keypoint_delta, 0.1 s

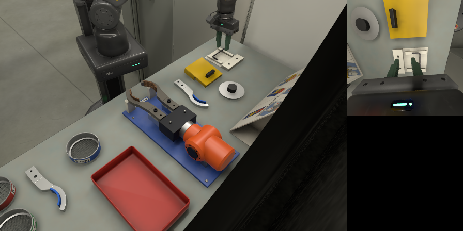R 224 622 935, 8 99 -8, -71 12 70, 32. Base. Camera 723, 1 76 65, 100 -2 0

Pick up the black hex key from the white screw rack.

R502498508502498497502500497 B500500500
